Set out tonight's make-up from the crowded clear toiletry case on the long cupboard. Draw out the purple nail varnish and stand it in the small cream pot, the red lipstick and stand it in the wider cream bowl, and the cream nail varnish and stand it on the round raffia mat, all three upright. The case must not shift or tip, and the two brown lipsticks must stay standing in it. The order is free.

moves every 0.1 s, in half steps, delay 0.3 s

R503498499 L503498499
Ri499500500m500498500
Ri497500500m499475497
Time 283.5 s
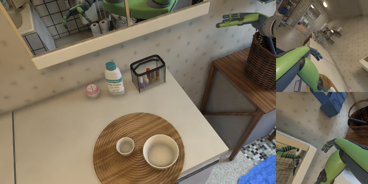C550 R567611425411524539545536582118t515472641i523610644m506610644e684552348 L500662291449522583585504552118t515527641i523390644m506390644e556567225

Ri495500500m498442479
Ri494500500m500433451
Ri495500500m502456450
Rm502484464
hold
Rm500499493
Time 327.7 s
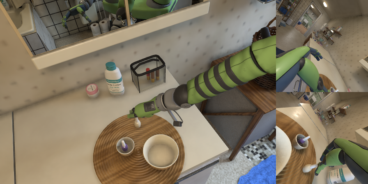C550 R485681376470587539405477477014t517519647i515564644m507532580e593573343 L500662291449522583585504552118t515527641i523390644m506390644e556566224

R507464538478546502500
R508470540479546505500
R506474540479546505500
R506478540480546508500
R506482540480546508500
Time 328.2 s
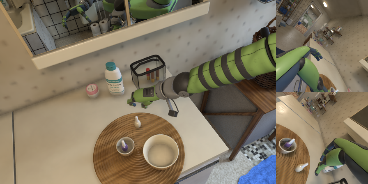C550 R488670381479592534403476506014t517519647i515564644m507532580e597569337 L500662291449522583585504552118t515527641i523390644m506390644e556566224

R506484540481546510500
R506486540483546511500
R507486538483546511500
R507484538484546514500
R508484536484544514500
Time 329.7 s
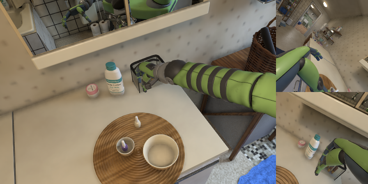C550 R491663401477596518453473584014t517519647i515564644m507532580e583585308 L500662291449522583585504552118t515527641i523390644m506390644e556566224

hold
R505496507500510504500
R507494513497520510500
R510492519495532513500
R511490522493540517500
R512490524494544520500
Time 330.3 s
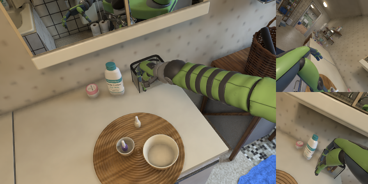C550 R491662401475595518457473586014t517519647i515564644m507532580e582587306 L500662291449522583585504552118t515527641i523390644m506390644e556566224

R512490524495546522500
R511490526497546523500
R511490526500546522500
R511490526500546522500
R512490524501546523500
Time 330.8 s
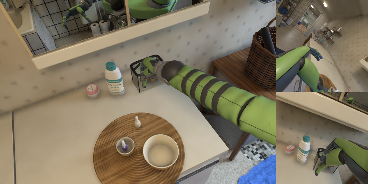C550 R492661406470593521483473595014t517519647i515564644m507532580e577598299 L500662291449522583585504552118t515527641i523390644m506390644e556566224

R514490525501546523500
R512490524504546522500
R513490527505546521500
R513490527505548521500
R513490527507548522500
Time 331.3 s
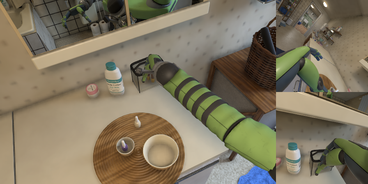C550 R494659411464588531516474595014t517519647i515564644m507532580e571614294 L500662291449522583585504552118t515527641i523390644m506390644e556566224

R511488526507546522500
R511490526509546521500
R512490529510546519500
R512492529511546517500
R511492531513546518500
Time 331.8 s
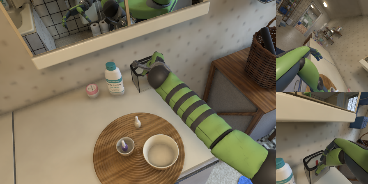C550 R496657417463581545548475584014t517519647i515564644m507532580e566628296 L500662291449522583585504552118t515527641i523390644m506390644e556566224

R510494532513546518500
R507498533514546516500
R505506537515548515500
R504516540513546514500
R502528539512538511500
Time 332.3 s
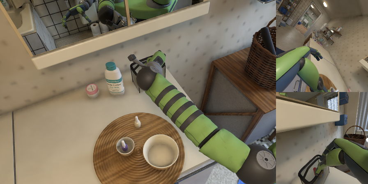C550 R497655423470573561574478563014t517519647i515564644m507532580e563637305 L500662291449522583585504552118t515527641i523390644m506390644e556566224

R500534534510528507500
R500528522
R501516512502508501500
hold
hold
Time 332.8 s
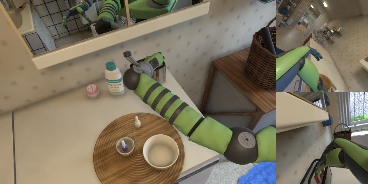C550 R498658431483565574590480538014t517519647i515564644m507532580e560643322 L500662291449522583585504552118t515527641i523390644m506390644e556566224

hold
hold
R500514504497500501500
R495528509493502501500
R492544516488502501500
R490550519484502501500
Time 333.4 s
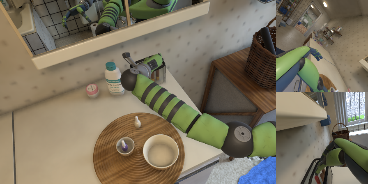C550 R498660433486565575592480534014t517519647i515564644m507532580e559644326 L500662291449522583585504552118t515527641i523390644m506390644e556566224

R489548521485500499500
R490546524485500499500
R490538524488498498500
R491532525488498498500
R492528523490498497500
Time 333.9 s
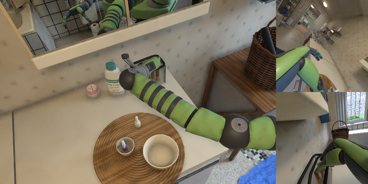C550 R496668435486570571592483535014t517519647i515564644m507532580e559644333 L500662291449522583585504552118t515527641i523390644m506390644e556566224

R496526520492496498500
R497522519495496497500
R498522517495494497500
R498522517
R501524516497494496500
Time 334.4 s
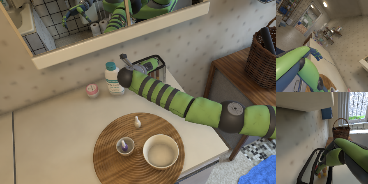C550 R494675439487575565592484537014t517519647i515564644m507532580e561644346 L500662291449522583585504552118t515527641i523390644m506390644e556566224

R503524515498494495500
R504524514499492493500
R506524514499494493500
R509526514500494491500
R509526514501494489500
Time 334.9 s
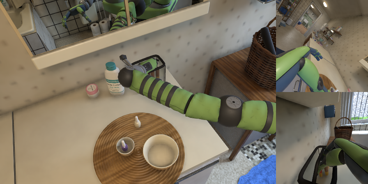C550 R493680443487577563590482540014t517519647i515564644m507532580e562645351 L500662291449522583585504552118t515527641i523390644m506390644e556566224

R510524512502492488500
R510524512502492488500
R510524512500490487500
R509522514501490485500
R509520514500490487500
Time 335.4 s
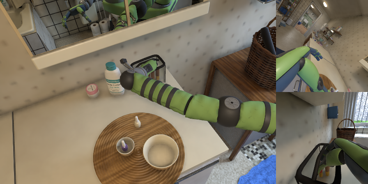C550 R494685445489577562587476544014t517519647i515564644m507532580e562649353 L500662291449522583585504552118t515527641i523390644m506390644e556566224

R506514510501494489500
hold
hold
hold
hold
